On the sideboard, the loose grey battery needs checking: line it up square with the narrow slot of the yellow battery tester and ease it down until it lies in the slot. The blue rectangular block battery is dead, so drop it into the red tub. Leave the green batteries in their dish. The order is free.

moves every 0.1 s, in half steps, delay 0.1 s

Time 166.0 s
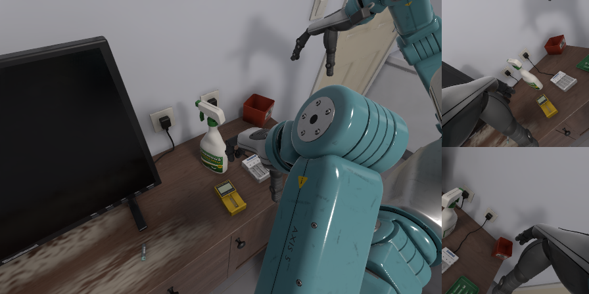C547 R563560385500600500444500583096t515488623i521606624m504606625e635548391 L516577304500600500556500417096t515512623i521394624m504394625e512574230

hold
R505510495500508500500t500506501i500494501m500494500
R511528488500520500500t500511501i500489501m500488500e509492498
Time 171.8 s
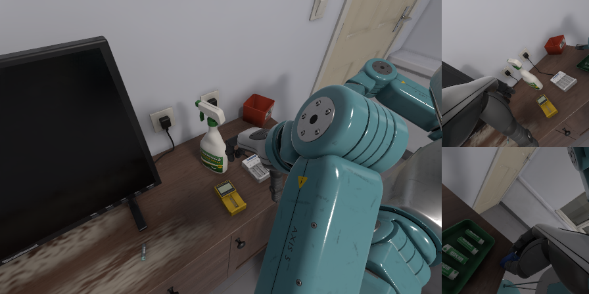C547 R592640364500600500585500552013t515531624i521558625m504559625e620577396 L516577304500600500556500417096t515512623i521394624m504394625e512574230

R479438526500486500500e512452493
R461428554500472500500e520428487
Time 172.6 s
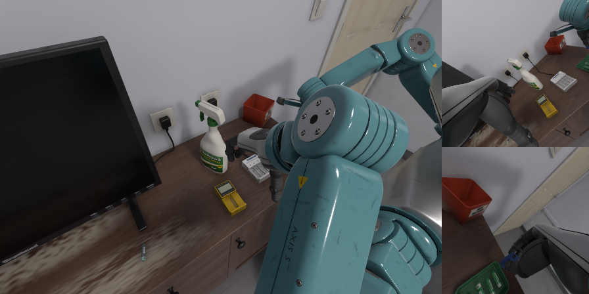C547 R572620392501600500550500587013t515531624i521558625m504559625e626555390 L516577304500600500556500417096t515512623i521394624m504394625e512574230

R428474601501448502500
R428472601502448501500
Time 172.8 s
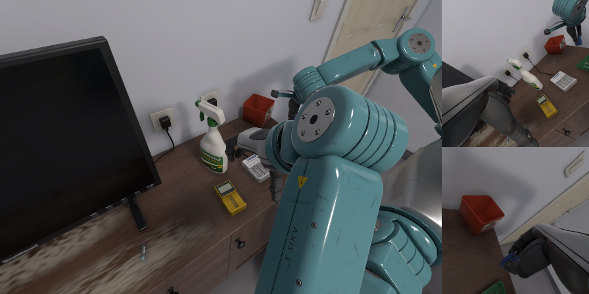C547 R565617402501600500532500595013t515531624i521558625m504559625e627555391 L516577304500600500556500417096t515512623i521394624m504394625e512574230

R428474601502448501500
R430478602501450502500
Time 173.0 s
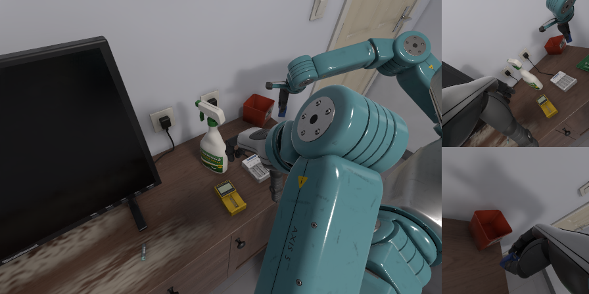C547 R558614412501600500515500599013t515531624i521558625m504559625e627557392 L516577304500600500556500417096t515512623i521394624m504394625e512574230

R431482598501454502500e477546510
R435486591501460502500e465564501
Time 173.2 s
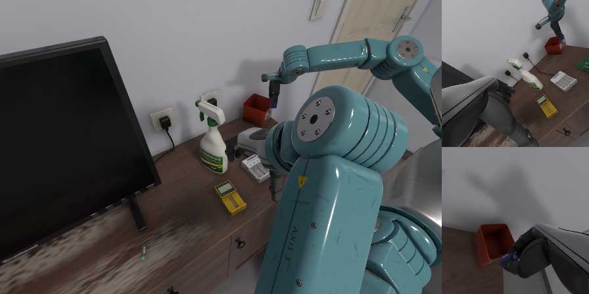C547 R550611423501600500497500600013t515531624i521558625m504559625e625561393 L516577304500600500556500417096t515512623i521394624m504394625e512574230

R451502570501474502500e458560493
R469512548501488502500e462546486
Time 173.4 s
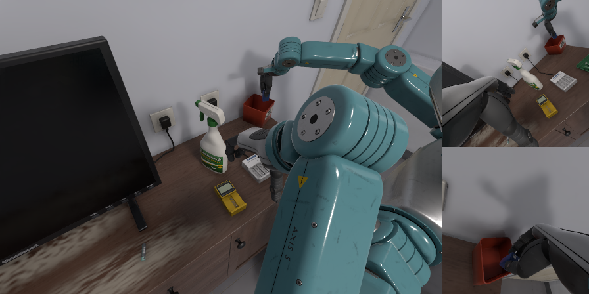C547 R544610432501600500484501599013t515531624i521558625m504559625e621567393 L516577304500600500556500417096t515512623i521394624m504394625e512574230

R481514524e476530488
R491510512e487516495
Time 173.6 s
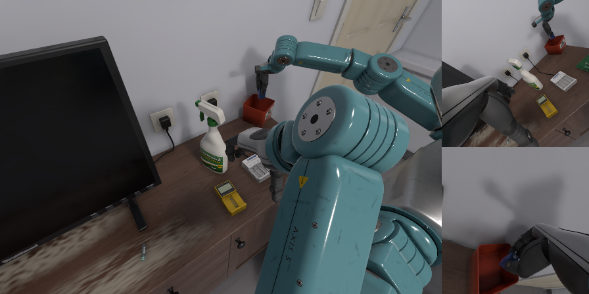C547 R542611436500600500481500598013t515531624i521558625m504559625e617572391 L516577304500600500556500417096t515512623i521394624m504394625e512574230

Re498504499
hold
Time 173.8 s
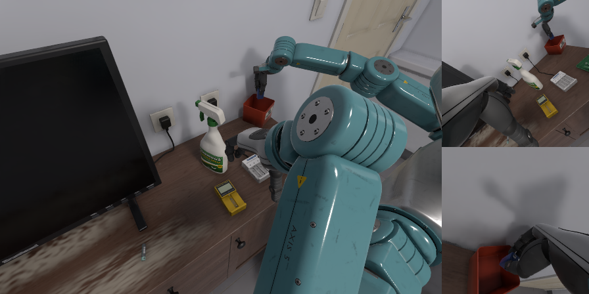C547 R541612437500600500481500598013t515531624i521558625m504559625e616574390 L516577304500600500556500417096t515512623i521394624m504394625e512574230

hold
hold
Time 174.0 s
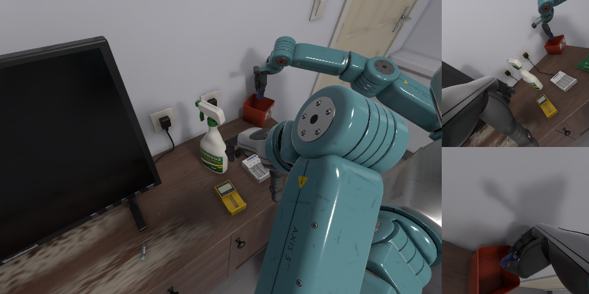C547 R541612437500600500481500598013t515531624i521558625m504559625e616574390 L516577304500600500556500417096t515512623i521394624m504394625e512574230

R501522502
R503544505e511528521
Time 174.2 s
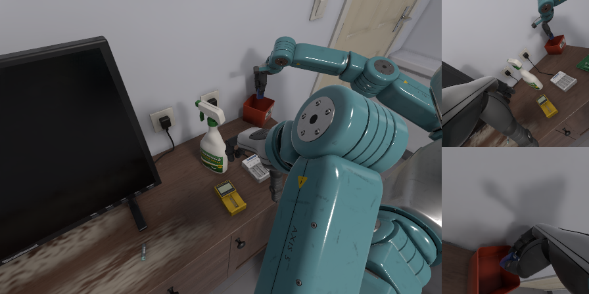C547 R541612437500600500481500598013t515531624i521558625m504559625e616574390 L516577304500600500556500417096t515512623i521394624m504394625e512574230

R505560505e514536526
R505564503e512532524
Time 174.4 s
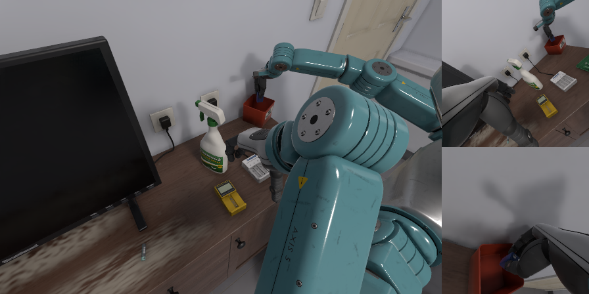C547 R541618438500600500481500598013t515531624i521558625m504559625e617576393 L516577304500600500556500417096t515512623i521394624m504394625e512574230

R502564499e508536518
R500562500e505542514
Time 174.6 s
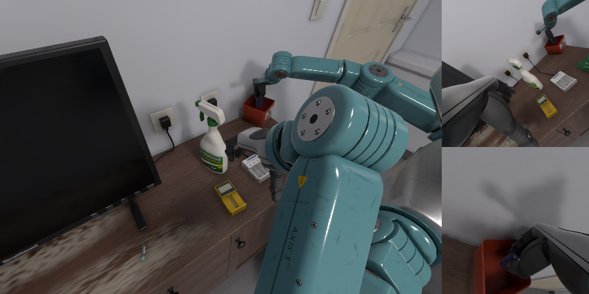C547 R542625438500600500481500598013t515531624i521558625m504559625e618580395 L516577304500600500556500417096t515512623i521394624m504394625e512574230

R499554502e502536509
R503540503
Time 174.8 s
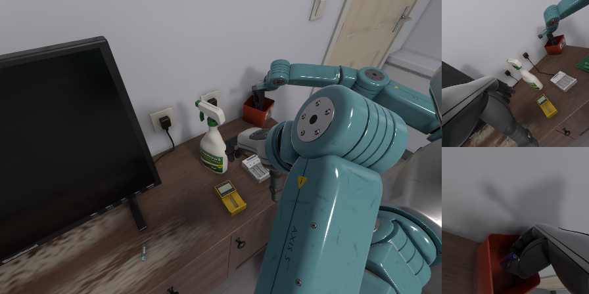C547 R542631438500600500481500598013t515531624i521558625m504559625e619584397 L516577305500600500556500417096t515512623i521394624m504394625e512574230

R502522501
hold
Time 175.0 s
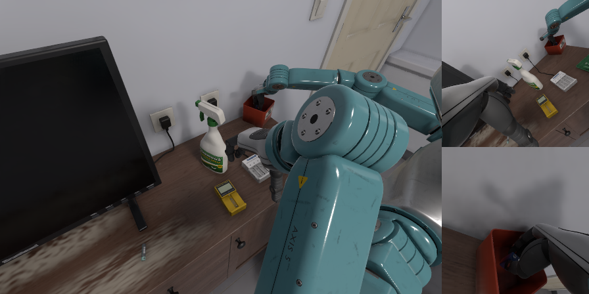C547 R542635438500600500481500598013t515531624i521558625m504559625e619587397 L516577304500600500556500417096t515512623i521394624m504394625e512574230

hold
hold
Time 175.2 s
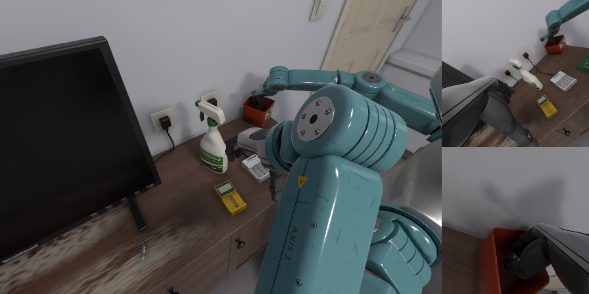C547 R542635438500600500481500598013t515531624i521558625m504559625e619587397 L516577304500600500556500417096t515512623i521394624m504394625e512574230

hold
Rt501516495m501496499
Rt501508498i500495499m500498500
R502496501t501500500i500499500m499500500
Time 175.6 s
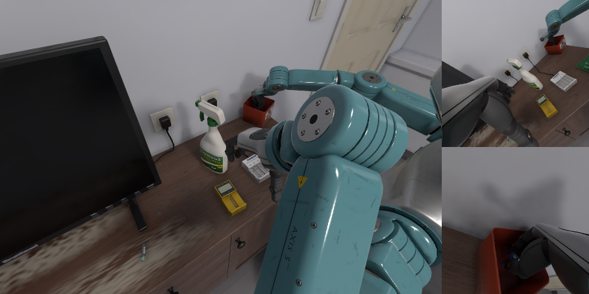C547 R542635438500600500481500598013t515531624i521558625m504559625e619587397 L516577304500600500556500417096t515512623i521394624m504394625e512574230

R501494502t500499500i500501500m500500499
R499494502t500498500i500501499m500501499
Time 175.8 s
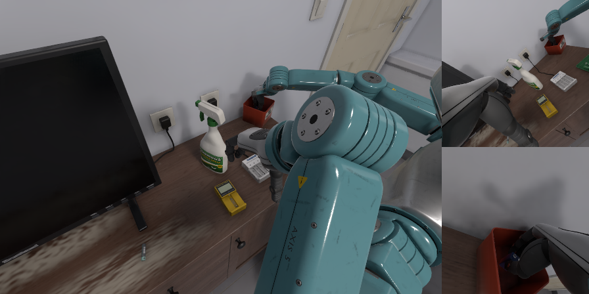C547 R542635438500600500481500598014t515530624i521559626m504560625e619587397 L516577304500600500556500417096t515512623i521394624m504394625e512574230

R498482499t500498500i500502500m500502500
R501462498t500498500i500503500m500503500
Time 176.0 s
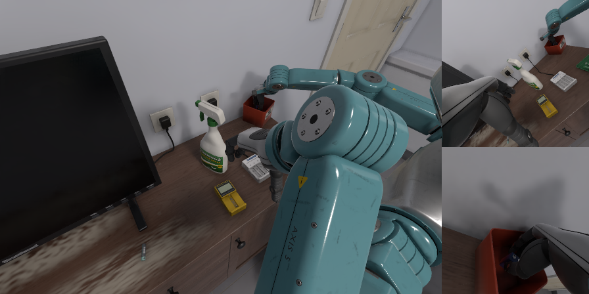C547 R542634438500600500481500598016t515529624i521560625m504560625e619587397 L516577304500600500556500417096t515512623i521394624m504394625e512574230

R502442499t500493500i500510500m500509500
R502428501t500495500m500509500
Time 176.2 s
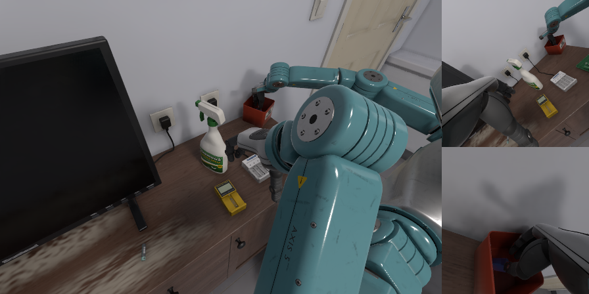C547 R542631438500600500481500598019t515528624i521561625m504561625e619585397 L516577304500600500556500417096t515512623i521394624m504394625e512574230

R499428502
R499438502
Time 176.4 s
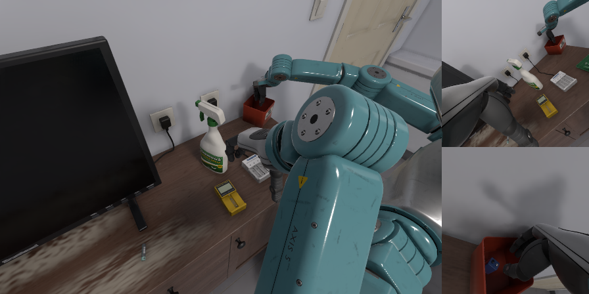C547 R542624438500600500481500598029t515523624i521568625m504568625e619581396 L516577304500600500556500417096t515512623i521394624m504394625e512574230

R500460500
R500482500
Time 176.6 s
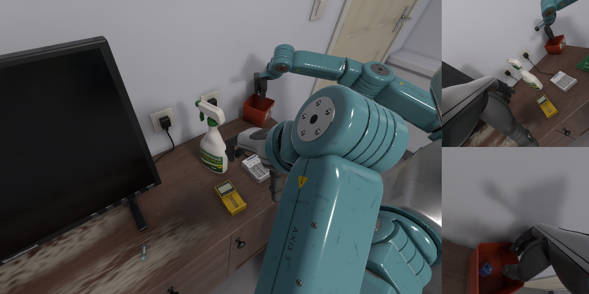C547 R542617438500600500481500598032t515523624i521570625m504570625e618578394 L516577304500600500556500417096t515512623i521394624m504394625e512574230

hold
hold
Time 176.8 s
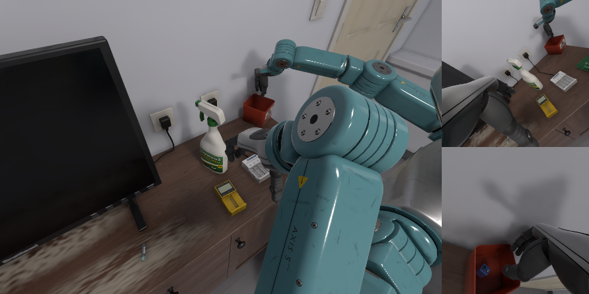C547 R542614438500600500481500598033t515523624i521570625m504570625e617577393 L516577304500600500556500417096t515512623i521394624m504394625e512574230

hold
Lm500501500
Li498500500m500515500
Li496500500m500547485
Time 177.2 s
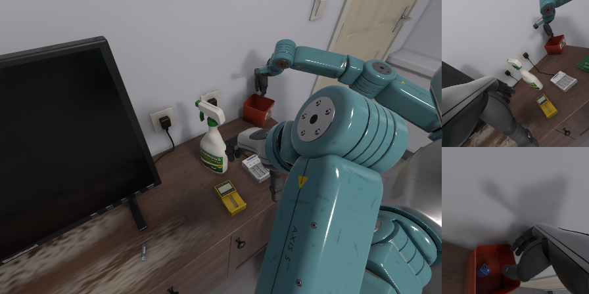C547 R542614438500600500481500598033t515523624i521570625m504570625e617577393 L516577304500600500556500417096t515512623i521394624m504394625e512574230

Li495500500m501555465
Lm502543453
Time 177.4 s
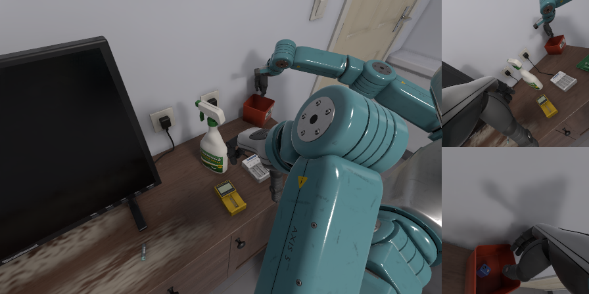C547 R542614438500600500481500598033t515523624i521570625m504570625e617577393 L516577304500600500556500417093t515512623i519394624m504413624e512574230

Li498500500m502519464
hold
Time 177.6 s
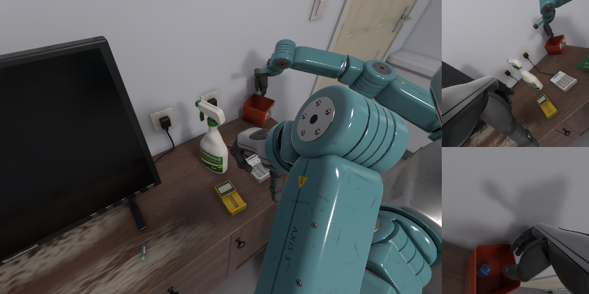C547 R542614438500600500481500598033t515523624i521570625m504570625e617577393 L516577304500600500556500417074t515512623i516395624m505451593e512574230

Lm500501494
Lm500500498
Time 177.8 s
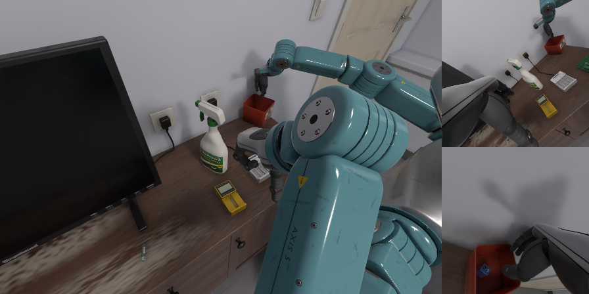C547 R542614438500600500481500598033t515523624i521570625m504570625e617577393 L516577304500600500556500417072t515512623i516395624m506456576e512574230

L488512499500494500500t500495501i499505501
L469530494500484500500t500489501i499511501
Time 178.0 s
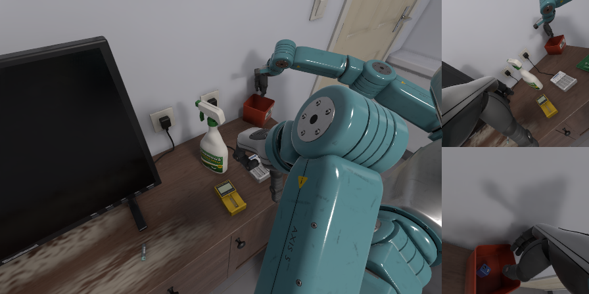C547 R542614438500600500481500598033t515523624i521570625m504570625e617577393 L516577304500600500556500417072t515512623i516395624m506456575e512574230

L459540491500478500500t500488501i500512501
L463536492500480500500t500489499i500513495
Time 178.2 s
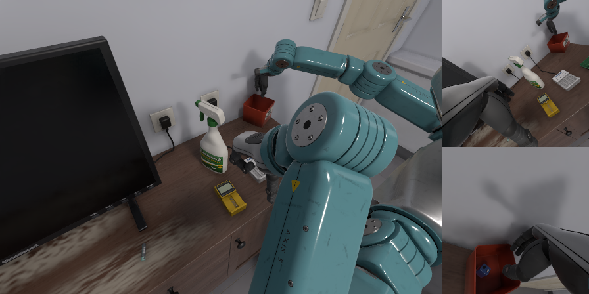C547 R542614438500600500481500598033t515523624i521570625m504570625e617577393 L513580304500600500561500420064t515507624i515400625m506456575e510578231

L469530492500482500500t500490494i500513488
L471528492500484500500t500488487i501513483
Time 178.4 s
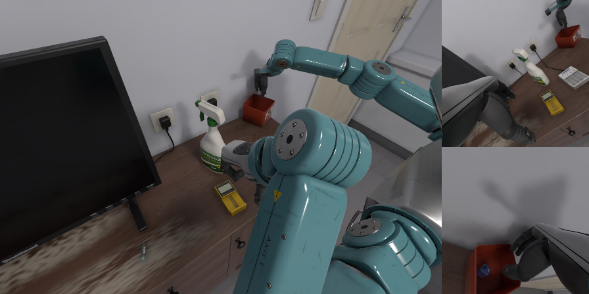C547 R542615438500600500481500598033t515523624i521570625m504570625e617577393 L509584303500600500566500425052t515499624i515409624m506456575e508583233

L473528493499486502500t500488484i501510487
Re500500500 L473528493498486501500t500490488i501510494e491536512
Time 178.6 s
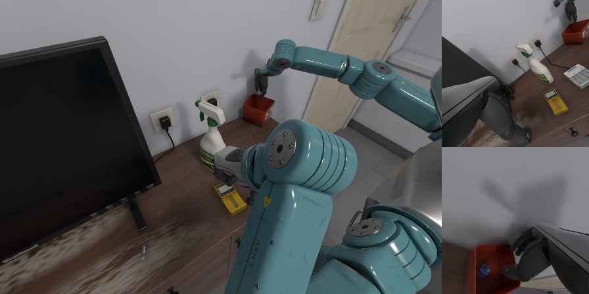C547 R542614438500600500481500598033t515523624i521570625m504570625e617577393 L506587302501600501571500429039t516492619i515419614m506456575e506588235

L471526492498484499500t501489493i501510498e500524500
L463534492500480500500t501490497i501508500e506526491
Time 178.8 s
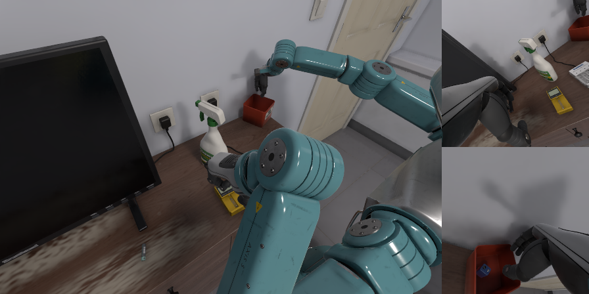C547 R542615438500600500481500598033t515523624i521570625m504570625e617577393 L503590302500600500574500433029t516485609i516425608m506456575e505593236

L451544489499474502500t502489499i501505500e507540487
L444552485499470502500t500498500i500501500e508546492
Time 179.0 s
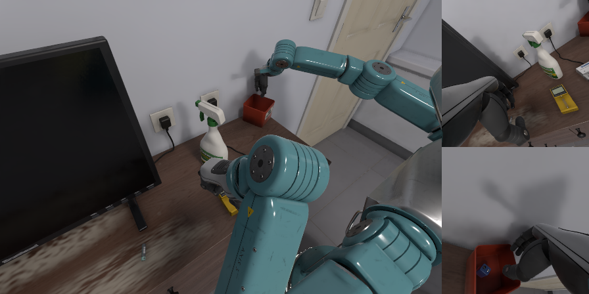C547 R542614438500600500481500598033t515523624i521570625m504570625e617577394 L500593301500600500579500438020t516478607i517431608m506456575e505596235

L432562484500464500500t500499499i501506498m500500498e511552490
L415578484500456500500t500503500i500502500m500500499e516554488
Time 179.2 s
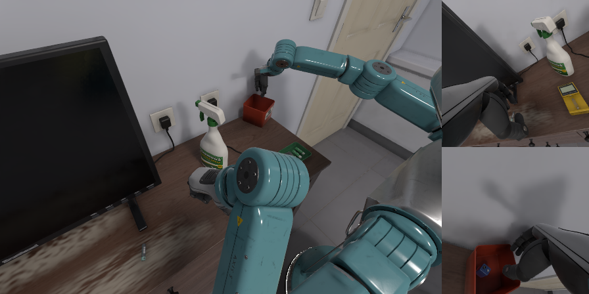C547 R542614438500600500481500598033t515523624i521570625m504570625e617577394 L494598299500600500585500447014t517473606i517433608m506457575e506600234

L404592481500452500500t500498500m500500501e521546485
L400598478499450502500t500499500i500501500m500500501e521536485
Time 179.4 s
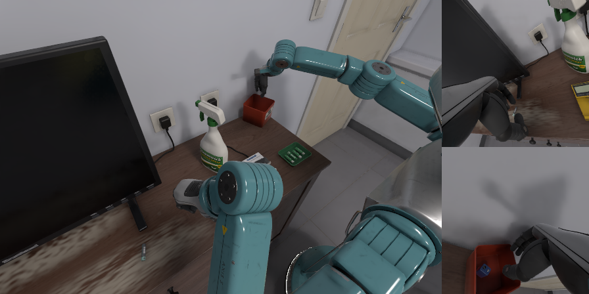C547 R542615438500600500481500598033t515523624i521570625m504570625e617577394 L485606298501600501592500461014t517475606i518436607m506457573e508606233

L400598480499450502500t500492498i501507497m500500498
L401596483499450502500t500498500i500501500m500499500
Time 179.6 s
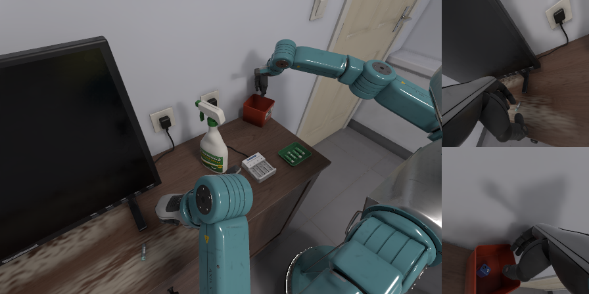C547 R542614438500600500481500598033t515523624i521570625m504570625e617577394 L475616295501600500598499478013t517474606i518435608m506457574e510610231

L407594484499452502500t501496499i501503499m500500499
L414592482499456502500t500501501i499496502m500500502
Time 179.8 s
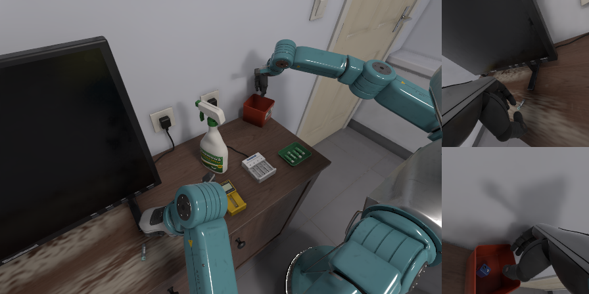C547 R542614438500600500481500598033t515523624i521570625m504570625e617577394 L464626293501600500600499496007t517470605i518439606m506457573e511611231

L430580484499466502500t500501501m500500501
L455560490499482502500
